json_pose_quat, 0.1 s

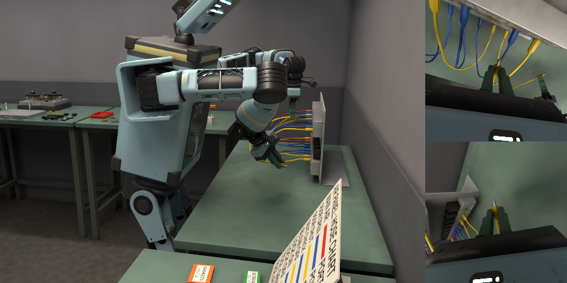R 369 71 115, 56 29 -77, -40 -72 -57, 12. L 399 292 251, 1 1 -100, 14 -99 -1, 12. Base. Camera 449 -1335 577, -22 94 -26, 97 23 -1
{"right": {"position": [0.369, 0.071, 0.115], "rotation": [0.239, -0.896, 0.287, -0.238], "gripper": 0.012}, "left": {"position": [0.399, 0.292, 0.251], "rotation": [0.003, -0.997, -0.072, -0.003], "gripper": 0.012}, "base": [0.000, 0.000, 0.000]}

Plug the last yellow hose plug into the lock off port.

{"right": {"position": [0.378, 0.119, 0.119], "rotation": [0.336, -0.909, 0.152, -0.195], "gripper": 0.000}, "left": {"position": [0.396, 0.321, 0.249], "rotation": [0.008, -1.000, -0.029, 0.001], "gripper": 0.000}}
